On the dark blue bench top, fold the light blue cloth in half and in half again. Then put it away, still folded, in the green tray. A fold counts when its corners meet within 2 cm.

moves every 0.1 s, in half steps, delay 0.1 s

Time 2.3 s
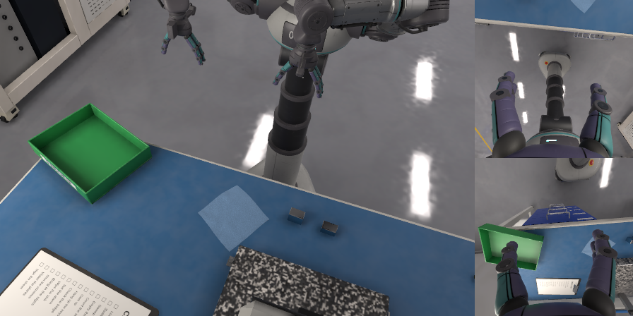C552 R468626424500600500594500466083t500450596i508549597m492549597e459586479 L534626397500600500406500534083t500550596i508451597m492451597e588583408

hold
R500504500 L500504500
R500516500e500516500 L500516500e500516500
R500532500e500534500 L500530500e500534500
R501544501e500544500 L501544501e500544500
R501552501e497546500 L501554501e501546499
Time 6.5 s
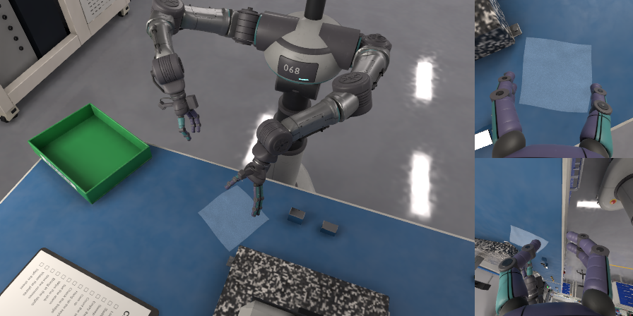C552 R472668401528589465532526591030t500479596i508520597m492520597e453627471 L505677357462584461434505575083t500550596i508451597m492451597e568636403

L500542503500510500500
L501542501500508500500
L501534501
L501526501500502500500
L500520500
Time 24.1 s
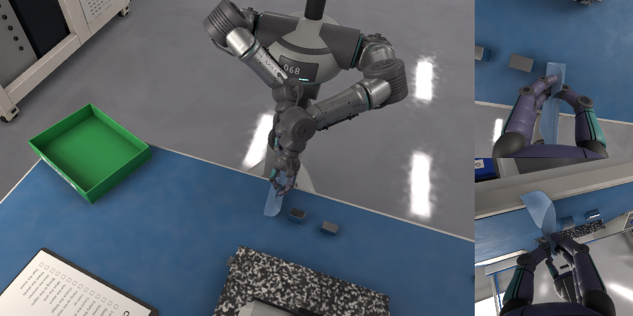C552 R532674385499562422595475479000t500498596i508502597m492501597e494613438 L527674361486592463403494522000t500504596i508499597m492500597e583624401

R511518499 L511516496
R504506501
hold
hold
R490484505 L492484503
R479466508 L481466507
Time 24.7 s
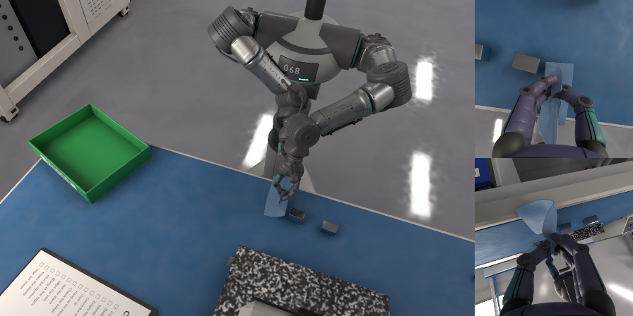C552 R535678384499562422595475479000t500498596i508502597m492501597e496616435 L530678360486592463403494522000t500504596i508499597m492500597e585626400

R472454510 L471454509
R469450510 L468450509
R468452512 L467452511
R467458513 L465458512
R464466514 L464464511
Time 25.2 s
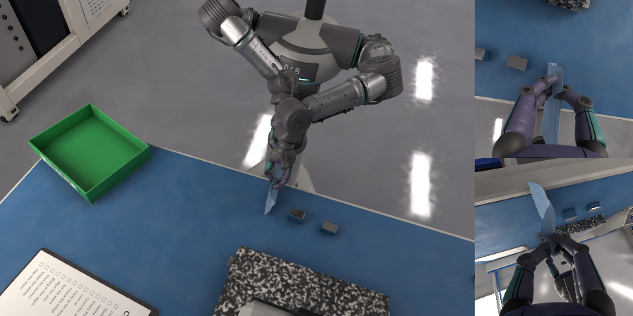C552 R529669386499562422595475479000t500498596i508501597m492501597e490608443 L524669362486592463403494522000t500504596i508499597m492500597e579622402

R463474512 L461472511
R467480511 L465480509
R476488509 L475486507
R495502503 L493500502
R513518498 L513516498
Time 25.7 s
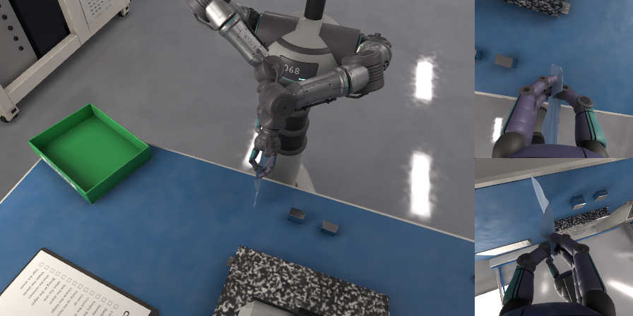C552 R520661389499562422595475479000t500498596i508501597m492501597e483604450 L515661365486592463403494522000t500504596i508499597m492500597e570622406

R531534492 L531534492
R542546492 L542546489
R549552490 L547554489
R550554491 L549554490
R545548492 L543548490
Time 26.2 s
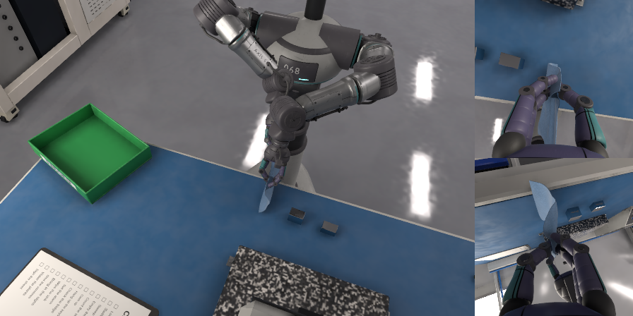C552 R527670387499562422595475479000t500498596i508501597m492501597e489610442 L522670363486592463403494522000t500504596i508499597m492500597e578623402

R535538494e526536470 L534538492
R521522497 L520522496
hold
L503500500
hold
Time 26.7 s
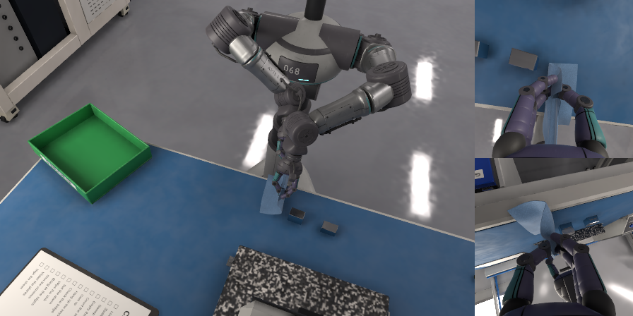C552 R534678385499562422595476479000t500498596i508501597m492501597e495616436 L529678362486592463403494522000t500504596i508499597m492500597e585626400

R500502503 L500500500
R495510503500500497500 L493508502500498497500
R488516505498500496500 L486516504498498496500
R483520504498500493500 L482520503498500493500
R483522504498500493500 L482520503498500493500
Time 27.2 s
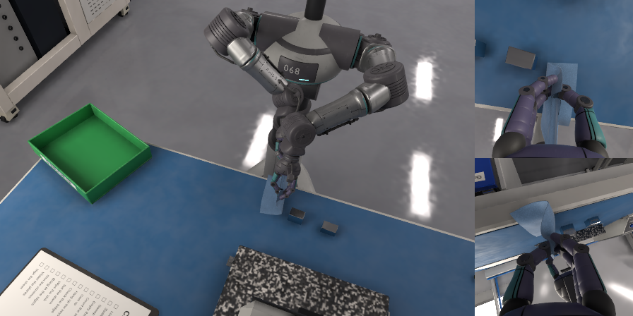C552 R534679385500562422594474479000t500498596i508501597m492501597e494618435 L529679362487592463402495521000t500504596i508499597m492500597e583627400

R486524504499500492500 L486522504498500493500
R489524504499500492500 L490522502498500493500
R493520502498498493500 L491518498498498493500t500487493i500510495m500511494
R494516500497498495500 L494516498498498493500t500491496i500507497m500508496
R494512498 L497512495t500489495i500508496m500509496
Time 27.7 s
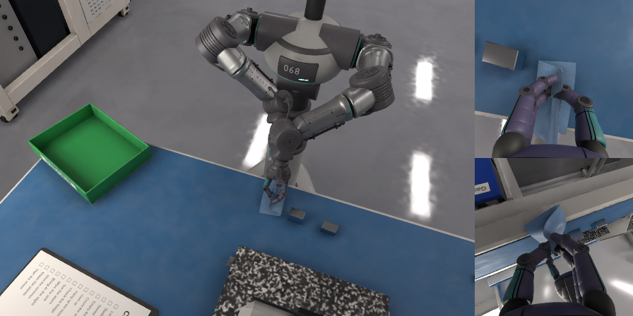C552 R530686386505561421592467480000t500498596i508501597m492501597e488623434 L525686362494592461402503521000t500504596i508499597m492500597e576630401

R495508493 L497508492t500488494m500511495
R497504492500498500500 L498504490500498500500t500487493i500510495m500512494
R498502493 L497502492t500485492i500511494m500513493
Lt500485491
R500502500 L500500497
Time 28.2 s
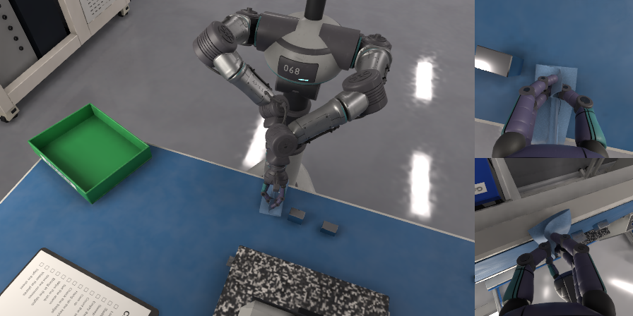C552 R529688384506560420592466482000t500498596i508501597m492501597e487625434 L524688360496592461402505520000t500505597i508499597m492500598e573633401

L501500499
hold
R501496501 L501498499
R509486502500502503500 L508488499500500503500
R517476502502502504500 L516478500502500507500
